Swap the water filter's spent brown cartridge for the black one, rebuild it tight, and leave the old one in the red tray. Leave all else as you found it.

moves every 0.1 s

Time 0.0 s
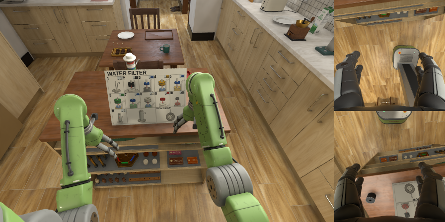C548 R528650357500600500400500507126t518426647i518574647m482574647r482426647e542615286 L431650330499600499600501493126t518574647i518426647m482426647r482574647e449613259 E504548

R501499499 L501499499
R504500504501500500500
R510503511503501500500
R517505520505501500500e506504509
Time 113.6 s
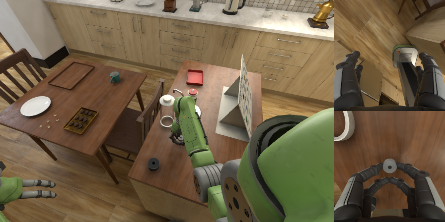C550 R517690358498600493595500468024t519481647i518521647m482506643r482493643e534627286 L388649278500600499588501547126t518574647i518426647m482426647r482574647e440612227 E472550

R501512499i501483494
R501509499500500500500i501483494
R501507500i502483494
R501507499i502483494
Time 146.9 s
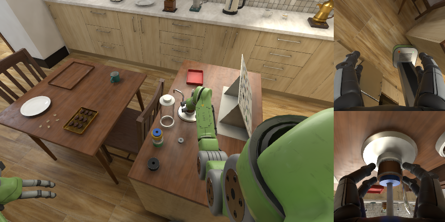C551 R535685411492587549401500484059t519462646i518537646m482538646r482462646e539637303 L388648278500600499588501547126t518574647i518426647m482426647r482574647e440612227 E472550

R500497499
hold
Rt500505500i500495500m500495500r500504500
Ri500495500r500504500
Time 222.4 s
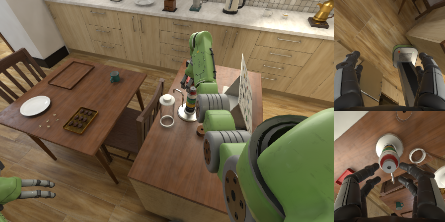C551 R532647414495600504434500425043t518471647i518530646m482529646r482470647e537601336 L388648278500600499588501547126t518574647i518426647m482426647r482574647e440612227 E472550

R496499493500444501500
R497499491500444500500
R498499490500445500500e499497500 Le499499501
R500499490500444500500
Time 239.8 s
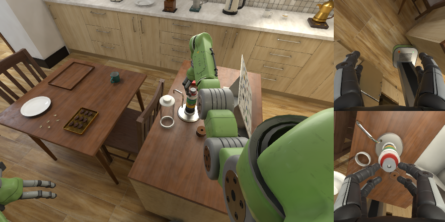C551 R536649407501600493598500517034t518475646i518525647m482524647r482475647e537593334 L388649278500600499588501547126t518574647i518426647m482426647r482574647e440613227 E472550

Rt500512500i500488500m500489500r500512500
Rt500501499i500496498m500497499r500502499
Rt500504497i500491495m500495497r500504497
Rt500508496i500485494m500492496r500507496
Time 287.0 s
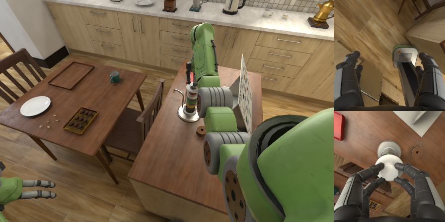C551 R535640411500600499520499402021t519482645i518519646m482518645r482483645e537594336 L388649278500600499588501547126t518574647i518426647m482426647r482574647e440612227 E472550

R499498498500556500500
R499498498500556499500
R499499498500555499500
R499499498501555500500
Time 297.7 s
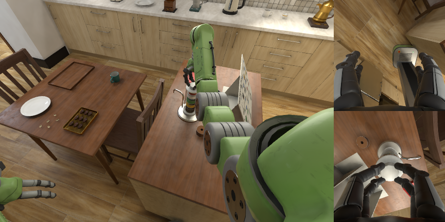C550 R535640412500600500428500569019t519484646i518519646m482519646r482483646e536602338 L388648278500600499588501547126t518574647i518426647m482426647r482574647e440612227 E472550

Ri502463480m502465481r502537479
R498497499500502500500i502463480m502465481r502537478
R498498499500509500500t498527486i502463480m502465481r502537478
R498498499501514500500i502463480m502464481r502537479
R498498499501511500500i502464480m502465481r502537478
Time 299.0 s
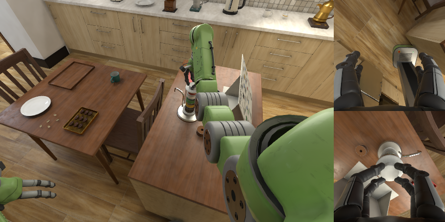C551 R534640412500600500448500586019t519484646i518519646m482519646r482483646e537602338 L388649278500600499588501547126t518574647i518426647m482426647r482574647e440612227 E472550

R502498499i502464480m502464481r502537479
Ri502464479m502464480r502537478
Ri502464479m502464480r502537478
Rt499521490i502471486m502472487r502529485
Rt500507498i501490497m501490497r501511497
Rt500499500i500501500m500501500r500499500
Rt500499500m500501500r500499500
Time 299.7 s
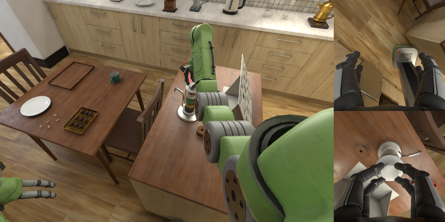C551 R534640412500600500449500586022t519481647i518520646m482521646r482482646e537602339 L388649278500600499588501547126t518574647i518426647m482426647r482574647e440612227 E472550

Rt500499500i500502500m500501500r500498500
Rt500499500i500502500m500502500r500498500
Rt499494500i500505500m500505500r500494500
Rt499487499i500513500m500512500r500487500
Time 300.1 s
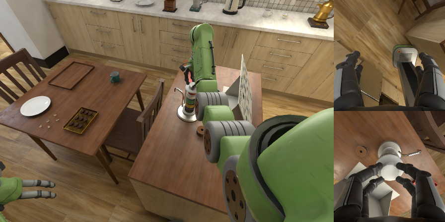C551 R534640412500600500450500587031t519477647i518524646m482524646r482478647e537602338 L388649278500600499588501547126t518574647i518426647m482426647r482574647e440612227 E472550

Rt499480498i500520499m500516500r500482499
Rt500486500i500516500m500512500r500486500
Rt500494500i500506500
Rt500500501
Ri500498500
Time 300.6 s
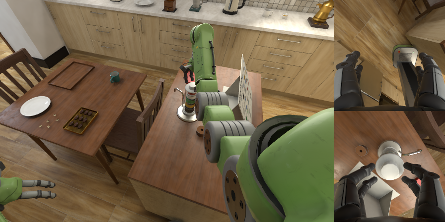C551 R535640412500600500450500587061t519462647i518539646m482538646r482462647e537602338 L388649278500600499588501547126t518574647i518426647m482426647r482574647e440612227 E472550

hold
hold
R500489498
R499479498
R499474498
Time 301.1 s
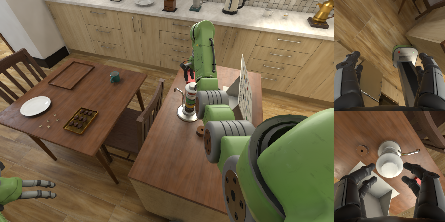C551 R534636412500600500450500587061t519462647i518539646m482538646r482462647e537600339 L388649278500600499588501547126t518574647i518426647m482426647r482574647e440612227 E472550

R500476495
R502481488501501498500
R504486480502501497500
R504493470502500496500
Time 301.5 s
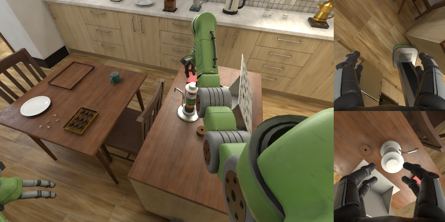C551 R535629408502600502451500587061t519462647i518539646m482538646r482462647e536595335 L388649278500600499588501547126t518574647i518426647m482426647r482574647e440612227 E472550

R504499463503500495500
R504511458503500492500
R505521458504500490500
R504532461505501489500
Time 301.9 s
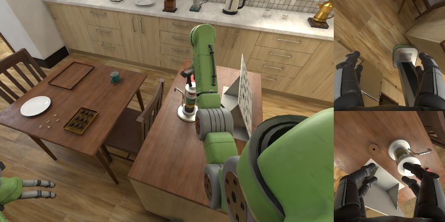C550 R538632393512599508450499587060t519462647i518539646m482538646r482462647e535603318 L388649278500600499588501547126t518574647i518426647m482426647r482574647e440612227 E472550

R502540465505501488500
R502546470505501488500
R504549474505500488500
R504548477506500489500
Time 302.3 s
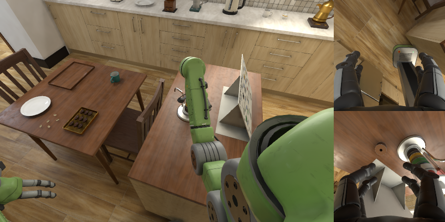C550 R539651380528594516451500587060t519462647i518539646m482538646r482462647e533624301 L388649278500600499588501547126t518574647i518426647m482426647r482574647e440612228 E472550

R504549477505501489500
R503548480505501490500
R502546484504500492500
R501538489503500495500
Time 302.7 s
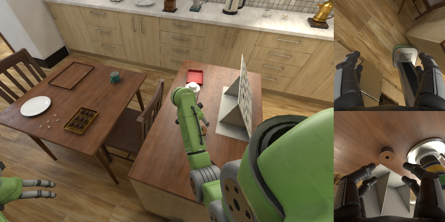C550 R541671373541588523452500588060t519462647i518539646m482538646r482462647e533638287 L388649278500600499588501547126t518574647i518426647m482426647r482574647e440612228 E472550

R501527494502500497500
R501514497
hold
hold
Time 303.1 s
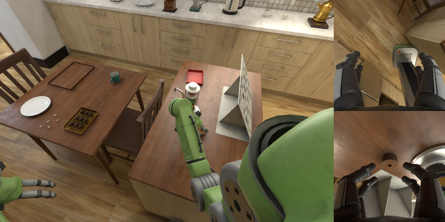C550 R541678371544587524452500588060t519462647i518539646m482538646r482462647e533641283 L388649278500600499588501547126t518574647i518426647m482426647r482574647e440612227 E472550

hold
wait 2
R501500500
hold
hold
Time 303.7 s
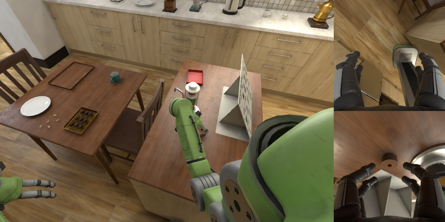C550 R541678371544587524452500588060t519462647i518539646m482538646r482462647e533641284 L388649278500600499588501547126t518574647i518426647m482426647r482574647e440612228 E472550

hold
R506508502
R512516504
R514522506
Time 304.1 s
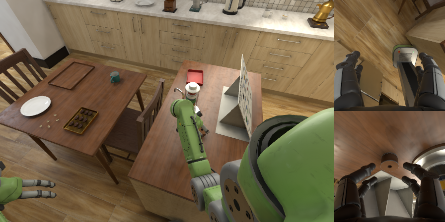C550 R544682372544587524452500588060t519462647i518539646m482538646r482462647e534641284 L388649278500600499588501547126t518574647i518426647m482426647r482574647e440612228 E472550

R513522507
R510519506
R507515504
R505511502
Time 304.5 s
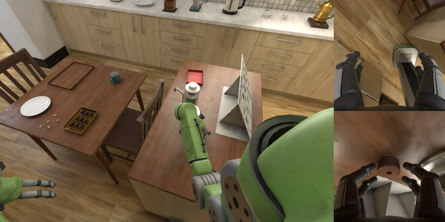C550 R548690375544587524452500588060t519462647i518539646m482538646r482462647e535642285 L388649278500600499588501547126t518574647i518426647m482426647r482574647e440612227 E472550

R504509500
R503505500
hold
hold
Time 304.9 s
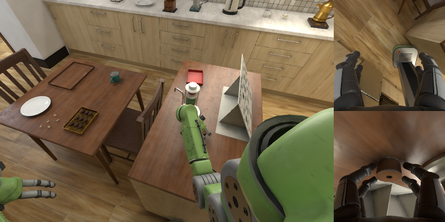C550 R549693376544587524452500588060t519462647i518539646m482538646r482462647e535643285 L388649278500600499588501547126t518574647i518426647m482426647r482574647e440612228 E472550

hold
R499499498t500505500i500495500m500495500r500505500
hold
Rt500505500i500495500m500495500r500505500
Rt500505500i500495500m500495500r500505500
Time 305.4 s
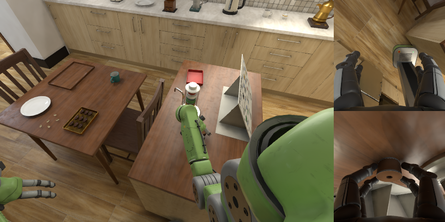C550 R549693376544587524452500588051t519467647i518534646m482533646r482466647e535643285 L388649278500600499588501547126t518574647i518426647m482426647r482574647e440612228 E472550

R500500499t500505500i500495500m500495500r500505500
Rt500501500i500499500m500495500r500505500
Ri500501500m500495500r500505500
Rm500495500r500505500
Rm500501500r500505500
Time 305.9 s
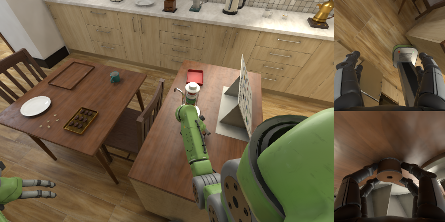C550 R549693376544587524452500588050t519468647i518534647m482529647r482472647e535643285 L388649278500600499588501547126t518574647i518426647m482426647r482574647e440612228 E472550

Rt500504499i500495499m500495499r500504499
Rt500510498i500487498m500487497r500512497
Rt500515496i500479495m500479494r500518494
R500498499t500515496i500479494m500479493r500519493
R500490499i500480495
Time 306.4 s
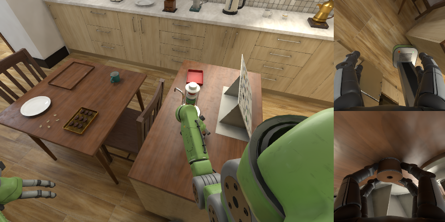C550 R549693375544587524452500588045t519470646i518531646m482526646r482475646e535643285 L388649278500600499588501547126t518574647i518426647m482426647r482574647e440612228 E472550

R500482498m500481494r500518494
R497475497r500517495
R492472495
R483468489500498500500
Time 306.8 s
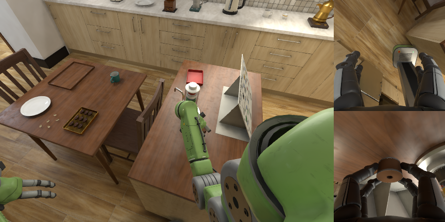C550 R547684374544587524452500587045t519470646i518531646m482526646r482475646e534642284 L388649278500600499588501547126t518574647i518426647m482426647r482574647e440612227 E472550

R475467481500496500500
R467468475500493500500
R463471471499490500500
R463474470498486501500
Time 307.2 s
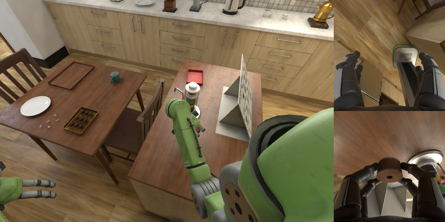C550 R534671365541587529443500582045t519470646i518531646m482526646r482475646e533640278 L388649278500600499588501547126t518574647i518426647m482426647r482574647e440612227 E472550

R464475470498484501500
R465478469499483501500
R465481467499483501500
R465482466498482501500
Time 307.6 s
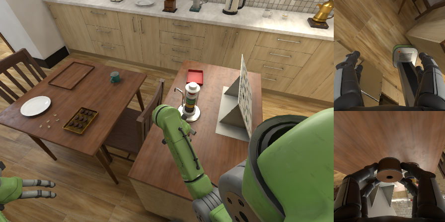C550 R519662353532587537425500566045t519470646i518531646m482526646r482475646e535639270 L388649278500600499588501547126t518574647i518426647m482426647r482574647e440612228 E472550

R465482465498482501500
R465482466498483501500
R465482467498484501500
R467483469499487501500
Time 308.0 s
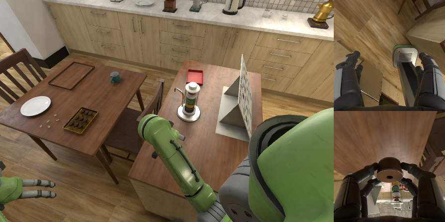C550 R504654339521588541411500545045t519470646i518531646m482526646r482475646e538636265 L388649278500600499588501547126t518574647i518426647m482426647r482574647e440612228 E472550

R470485472499490501500
R477489479499493500500
R485492486499495500500
R493496492
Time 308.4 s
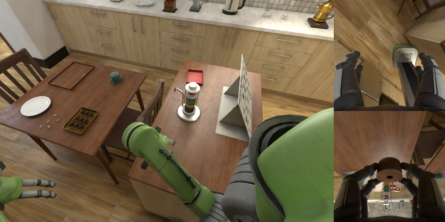C550 R494649330516589543406500535045t519470646i518531646m482526646r482475646e538632264 L388649278500600499588501547126t518574647i518426647m482426647r482574647e440612228 E472550

R498498497
hold
hold
hold
B497500503
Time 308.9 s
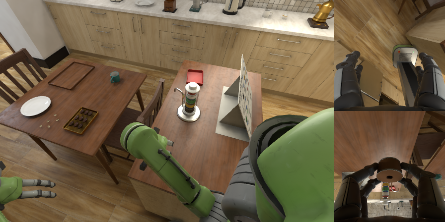C550 R493649329516589543406500534045t519470646i518531646m482526646r482475646e538631264 L388649278500600499588501547126t518574647i518426647m482426647r482574647e440612228 E472550

B491498509
B483495515
B476493522
B470491528
